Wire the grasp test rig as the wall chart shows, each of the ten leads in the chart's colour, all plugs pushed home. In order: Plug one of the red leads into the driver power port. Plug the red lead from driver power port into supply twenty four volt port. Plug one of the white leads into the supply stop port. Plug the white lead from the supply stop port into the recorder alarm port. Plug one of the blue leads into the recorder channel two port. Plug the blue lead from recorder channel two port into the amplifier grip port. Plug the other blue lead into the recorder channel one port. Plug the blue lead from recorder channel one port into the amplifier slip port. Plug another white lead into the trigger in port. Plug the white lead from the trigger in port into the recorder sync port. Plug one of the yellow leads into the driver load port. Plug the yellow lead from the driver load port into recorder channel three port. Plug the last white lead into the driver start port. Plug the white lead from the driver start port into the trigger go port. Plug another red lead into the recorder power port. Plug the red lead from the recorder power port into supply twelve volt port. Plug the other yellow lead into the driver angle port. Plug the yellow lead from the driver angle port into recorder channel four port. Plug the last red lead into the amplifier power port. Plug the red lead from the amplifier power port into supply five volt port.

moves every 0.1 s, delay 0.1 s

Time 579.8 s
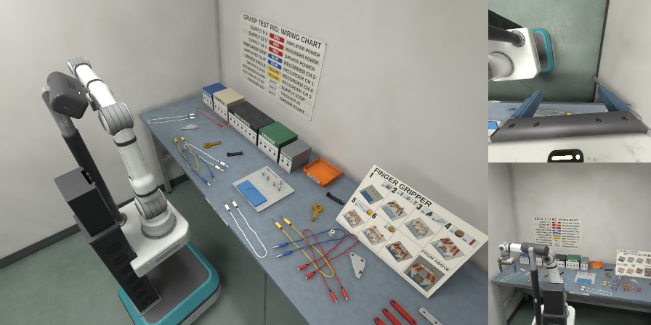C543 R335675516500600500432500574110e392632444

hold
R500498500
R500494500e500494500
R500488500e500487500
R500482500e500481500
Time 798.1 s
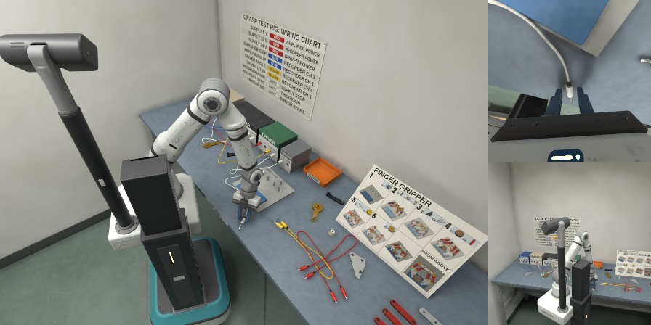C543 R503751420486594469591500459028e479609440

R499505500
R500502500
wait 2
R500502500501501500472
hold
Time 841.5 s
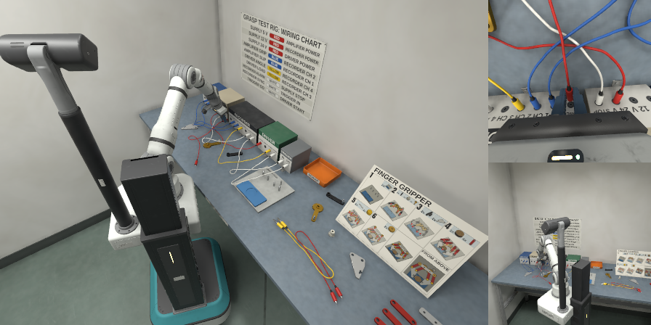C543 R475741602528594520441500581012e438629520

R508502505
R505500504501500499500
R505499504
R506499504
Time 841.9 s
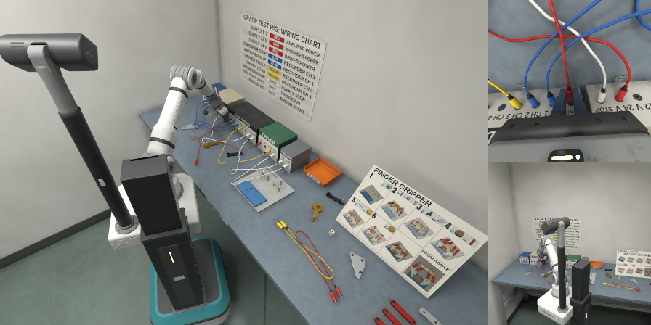C543 R478742604531592522442500582012e439630521

R507500505
R508500506
R508498505
R508498505
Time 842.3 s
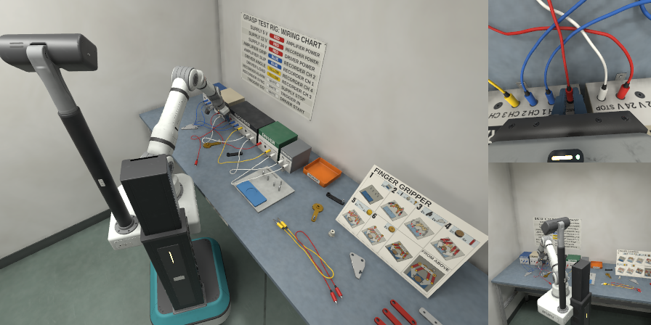C543 R480742606531593522442500581012e440632522

R508499505
R505498503
R502498501
R499498499
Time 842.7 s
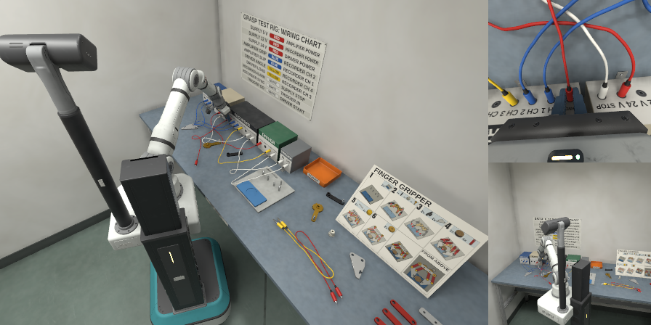C543 R481742606531593522442500581012e440633522

R498498498
hold
hold
R498498498500500500516
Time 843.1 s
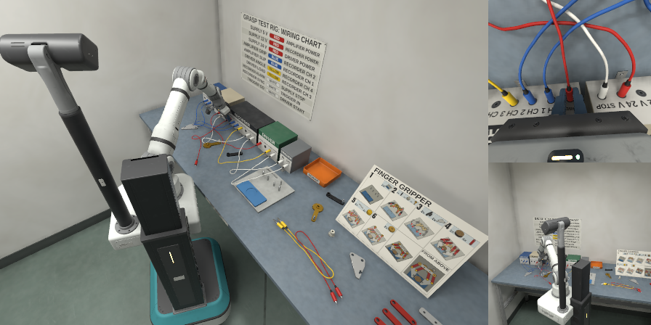C543 R481743606532592523442500581012e440632522

hold
hold
hold
hold
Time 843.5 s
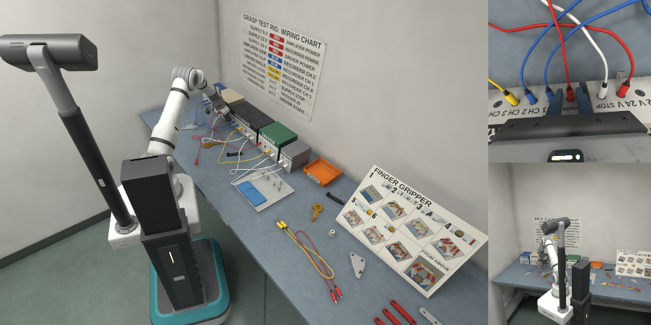C543 R481742606532592523442500581028e440632522

hold
hold
hold
R494486494500501500500
R487471487500503500500
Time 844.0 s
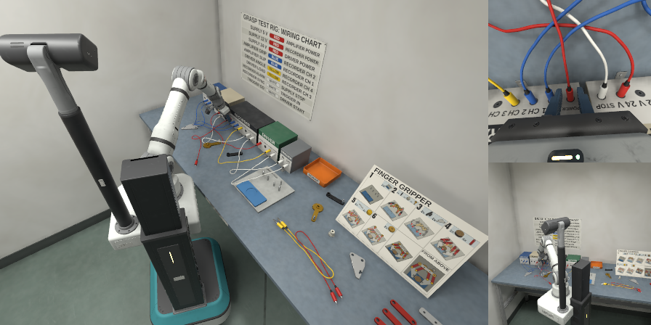C543 R481742606532592522442500581028e440632522

R483463476500511501500
R484465467500520501500
R486471463500526501500
R486477461500529501500
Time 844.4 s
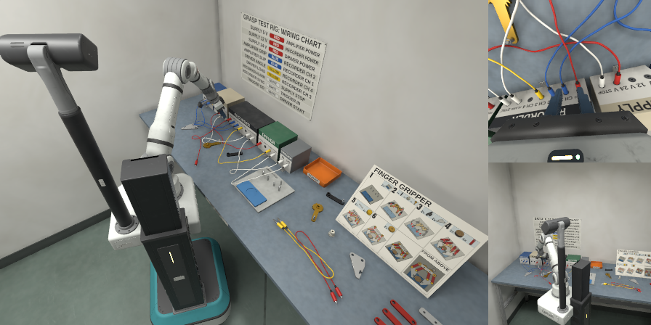C543 R474727595535592516460499592028e434619513

R488482459500530502500
R489485458500531502500
R490488456500531501500
R489490455500531501500
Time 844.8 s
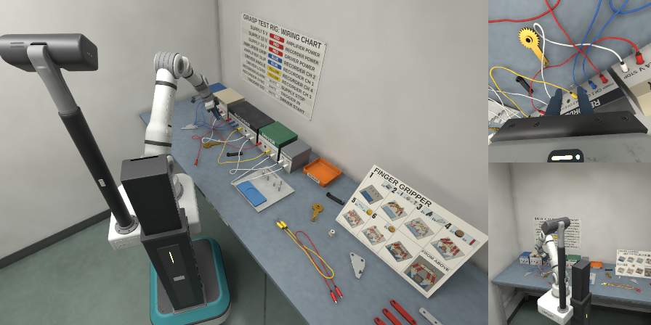C543 R469720579537593503499497600028e430610504

R489493454500531502500
R489495454499531502500
R489497455499531501500
R488498455499531501500
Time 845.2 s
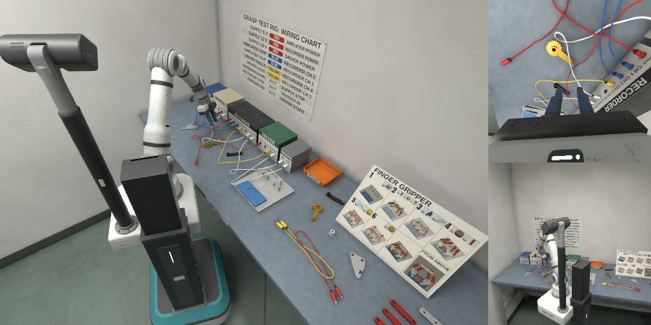C543 R463716557531594485549498587028e428603496

R488499455500531501500
R488500455500531501500
R487502455499531501500
R487503456499530501500
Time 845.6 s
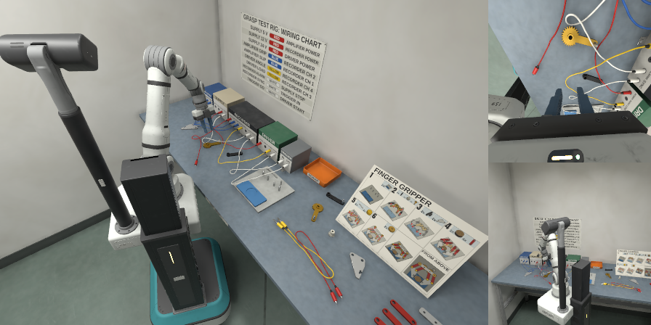C543 R457716538520594473583498556028e427598488

R487503458499529501500
R488503460499527501500
R490503465500521501500
R492503472500513501500
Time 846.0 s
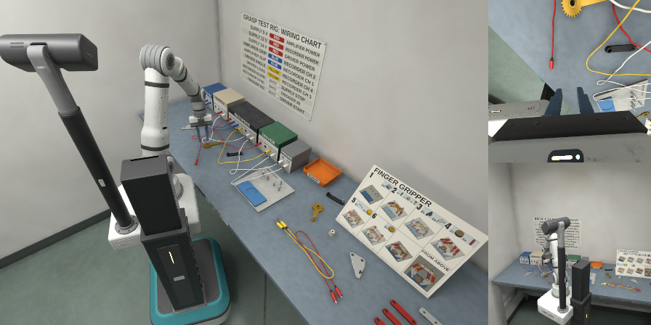C543 R452717520506594467599500517028e428595479

R495502484499506501500
R498501495499502500500
hold
R500500500500500500500
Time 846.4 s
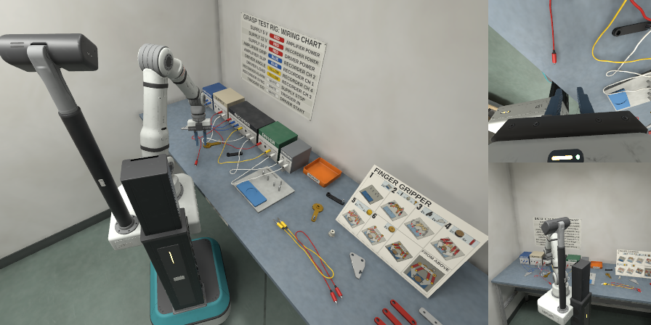C543 R450718514503594466600500508028e427593475

hold
hold
R495512501500498500504
R489526503500496500500
R485536505500494500500
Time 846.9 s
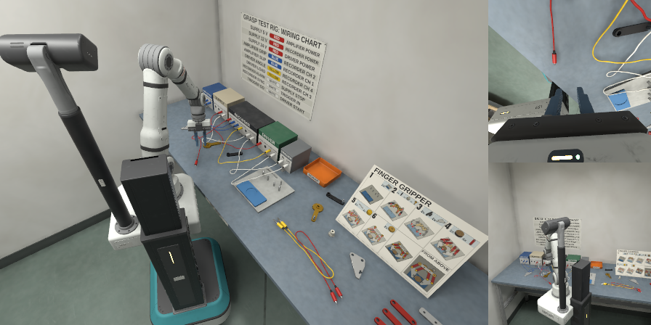C543 R450719514503594466600500508028e428594477

R483540505500494500500
R483541504501494500500
R484540504501493501500
R488535503500495501500
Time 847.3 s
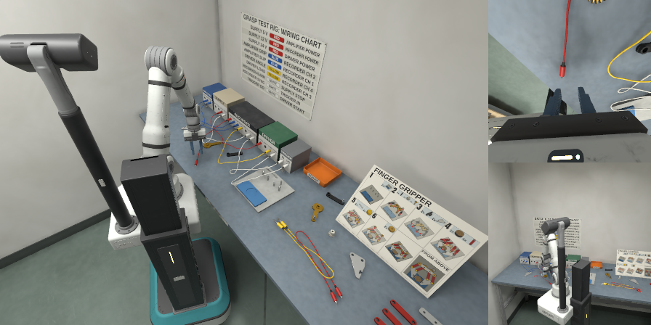C543 R442737516506594466598500518032e427601492

R493529502500497500500
R497521500501498500500
R499515499
R500510500
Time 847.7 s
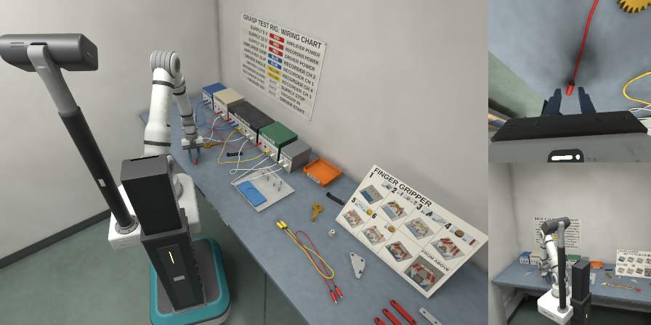C543 R439751517508594467597500524032e427608503

R500506501
hold
R500501500500500500468
hold
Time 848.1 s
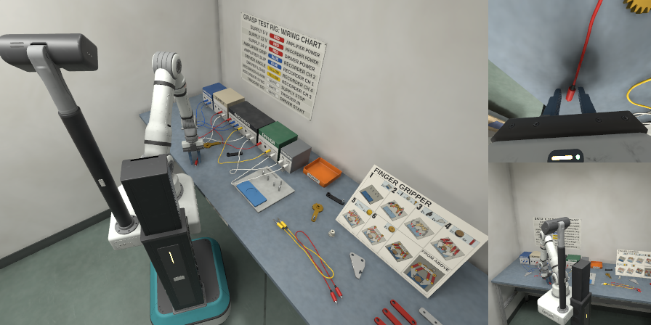C543 R439753517508594467597500524032e427610505

hold
hold
hold
hold
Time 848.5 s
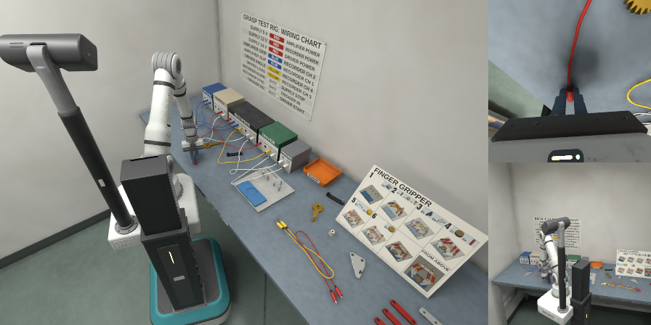C543 R438753517508594467597500524013e427610505

hold
hold
R499485503500499500500
R498467506500497500500
R497452509500492500500
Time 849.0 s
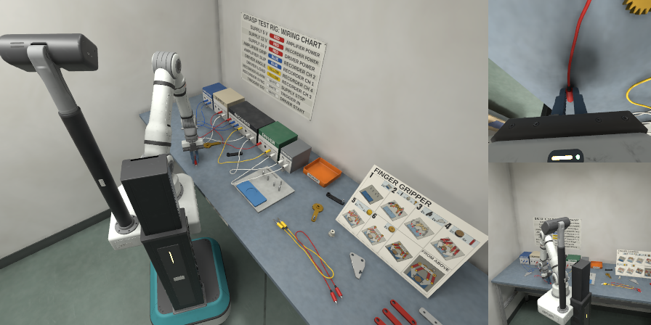C543 R438753517508594467597500524012e427609503

R496445512500487500500
R496441513499484500500
R496440513499483500500
R497439514500483500500
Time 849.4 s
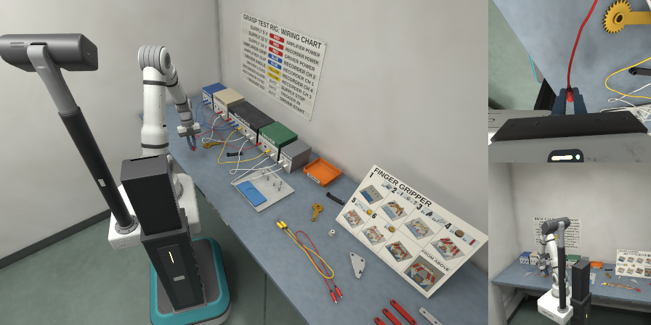C543 R437728522514594469591500541012e421597486

R497439514500484500500
R496439515499484500500
R496440518499483499500
R497441522499483499500
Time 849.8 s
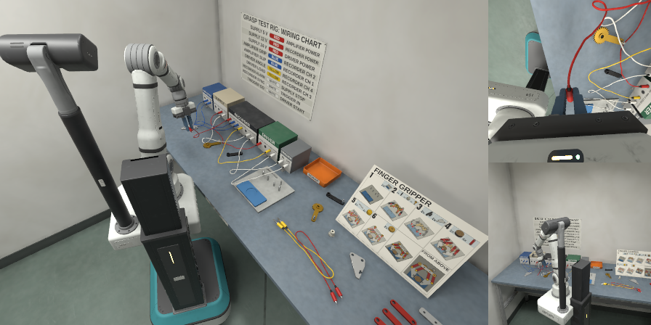C543 R435701529520594474578500562012e417590469

R499443526499483500500
R500446533500483500500
R502451540500483500500
R504461548500483500500
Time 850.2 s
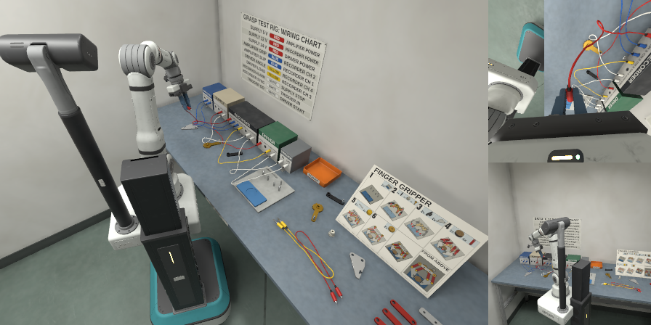C543 R434679538526594479562500578012e416589464

R506472556500483500500
R509486561500483499500
R511500563500482499500
R512512562500482500500
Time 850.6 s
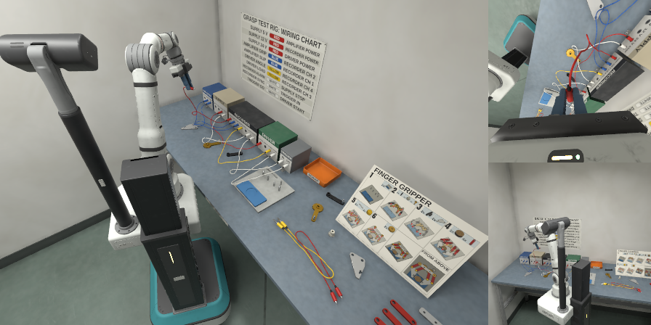C543 R436663559530594486540500592012e416593478

R512521560500483500500
R512530557501483500500
R512537553501482500500
R512543548501482500500
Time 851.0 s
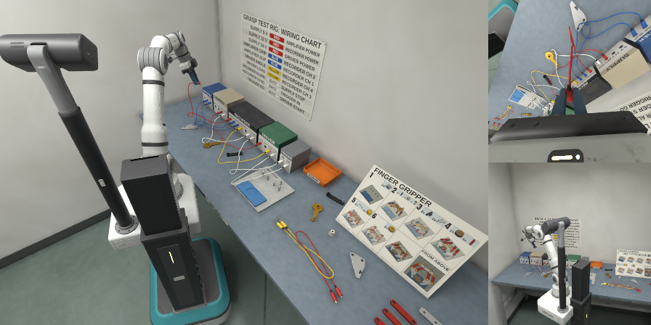C543 R442671588533594495512501599012e418604499

R511548544501483500500
R510551540501483500500
R510553536501482500500
R509555533501482500500
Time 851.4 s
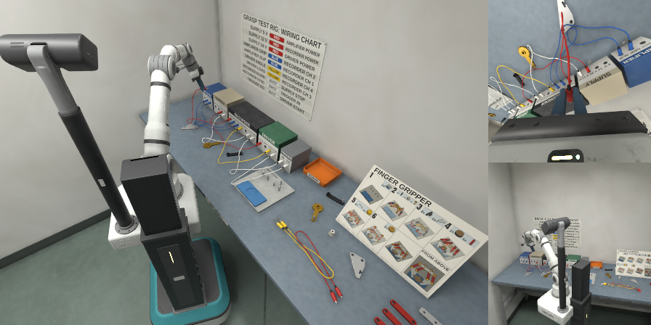C543 R446688605533594503490501599012e420617514

R509557530501483500500
R508559528501483500500
R508559526501483500500
R508556524500484500500
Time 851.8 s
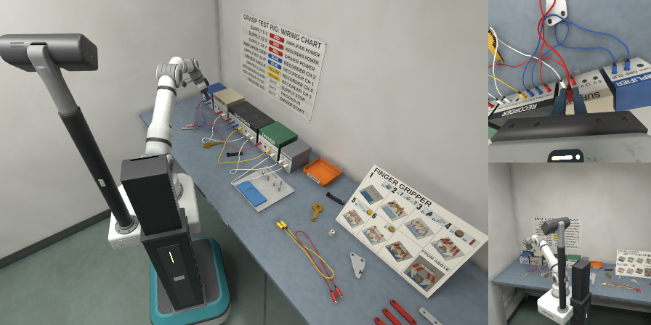C543 R450712619531594511464500593012e423631525

R507552523500486500500
R505543519501490500500
R504532513501494500500
R503517506501497500500
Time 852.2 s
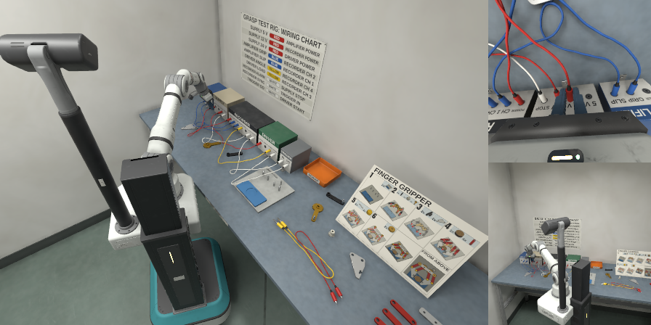C543 R453737630528594518444501583012e426647533

R502506502
hold
hold
hold
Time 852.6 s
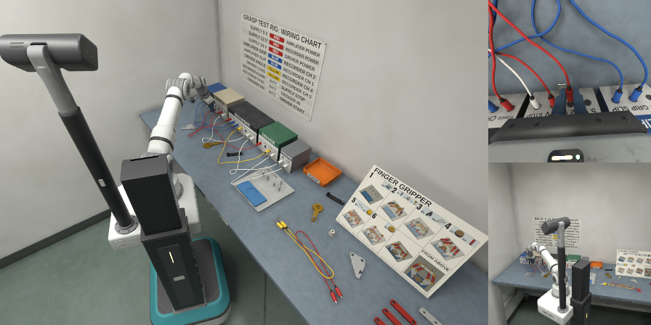C543 R454741632527594520442500581012e427651534

R504503501
R507505503499499500500
R508504504
R506501504
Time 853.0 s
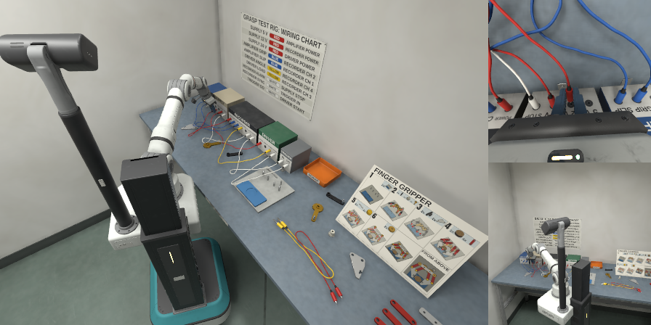C543 R456742632527594519441500581012e427653535

R505499504
R505500504
R506500505
R508500505
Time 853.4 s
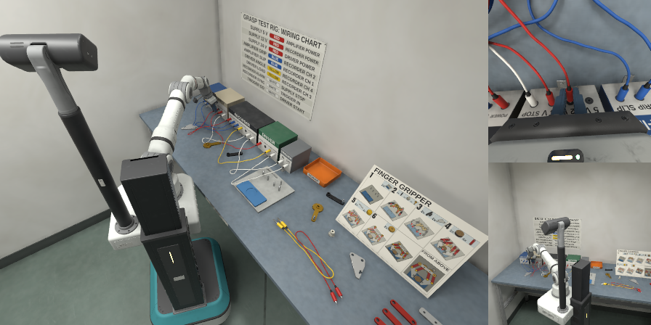C543 R458742634527594519441501581012e429656536

R509500506
R509500506
R508500505
R505500503
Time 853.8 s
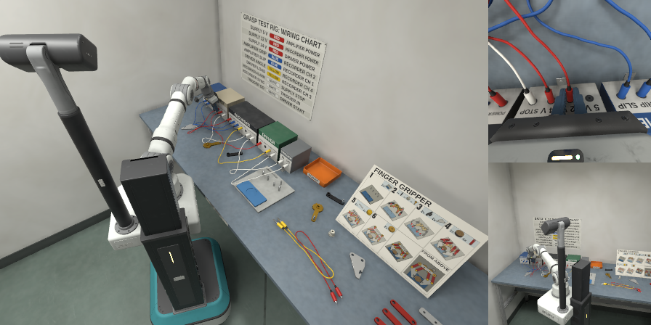C543 R460742635526595518441501581012e430659537

R503500501
R500500499
hold
R499500498
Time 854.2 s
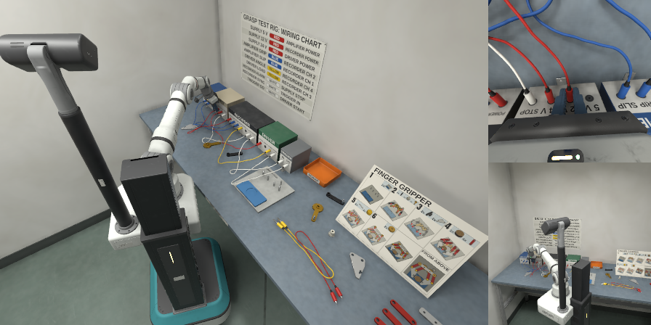C543 R460742635527594519441500581012e430658537

hold
hold
R499500499500500501515
hold
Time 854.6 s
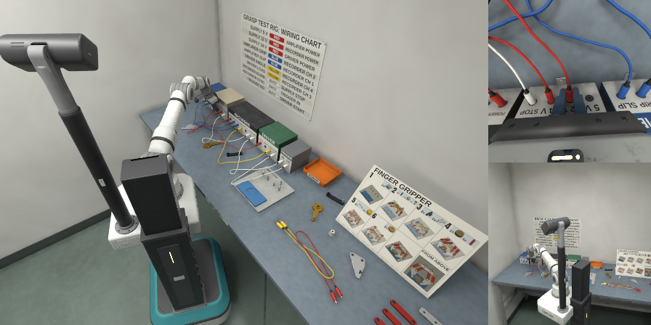C543 R460742635527594520441500581012e429657536

hold
hold
hold
hold
R495485492
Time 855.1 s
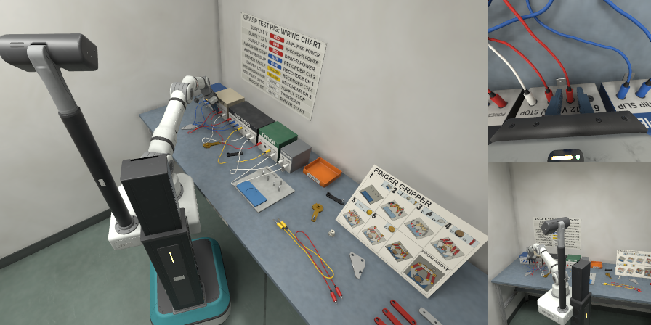C543 R459742635526594520441500581027e430657536

R492471483
R496463469500496500500
R503467456500493500500
R511473447500490500500
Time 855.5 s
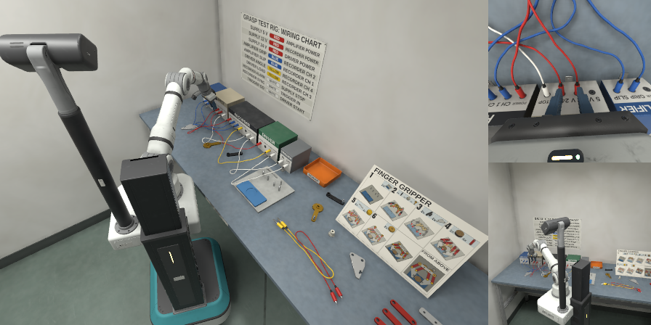C543 R458731625526594521438500578027e428642530

R517480442499488500500
R521486442499488500500
R524490442499488500500
R525491442499487500500
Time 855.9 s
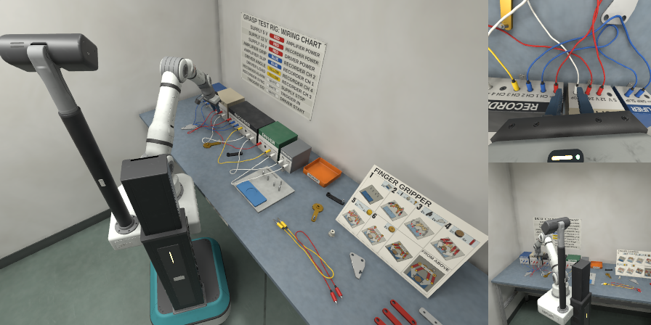C543 R465723601522594525425500566027e432618513

R525492443500487500500
R525493443500488500500
R525493442499488500500
R525493443499488500500
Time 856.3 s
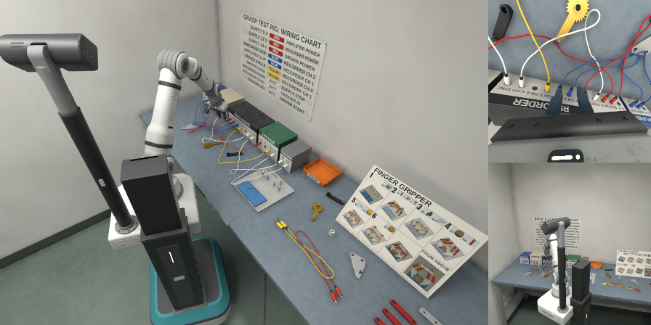C543 R476719575517594530414500550027e437605495

R525493443499488500500
R525494443499487500500
R525495442499487500500
R525496442499487500500
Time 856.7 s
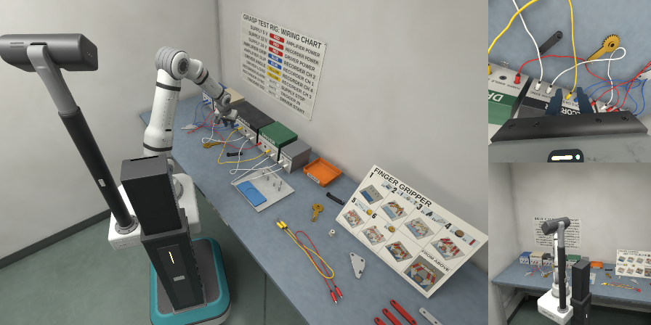C543 R486717550511594532406499533027e440597479

R525498442499487500500
R525500443499487500500
R525502443499487499500
R525504443500487499500
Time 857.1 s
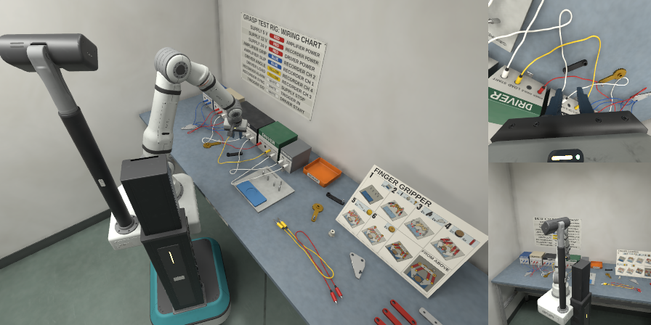C543 R497716525504594534401499514027e444594466

R525506442499487500500
R525508442499488500500
R525509443499487500500
R525510443499487500500
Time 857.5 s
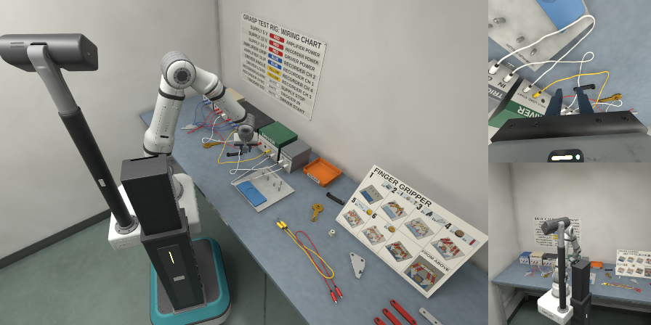C543 R507718502499594535400500498027e450594457

R525512443499487500500
R525513443499487500500
R525514443499487500500
R526514443499487500500
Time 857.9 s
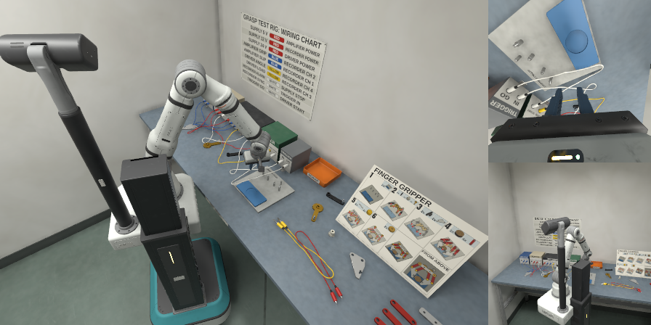C543 R518723474492594534403501476027e460597448

R526513443499487500500
R525513442499487500500
R525513442499487500500
R526513442499487500500
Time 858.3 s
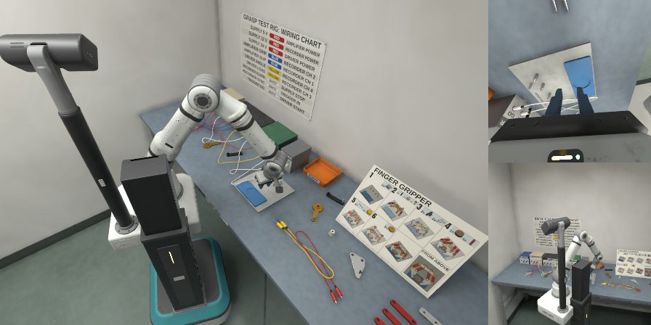C543 R527728452487594532408501460027e473604438

R526513443499487500500
R525513445499488500500
R523512448499489500500
R519510458499492500500
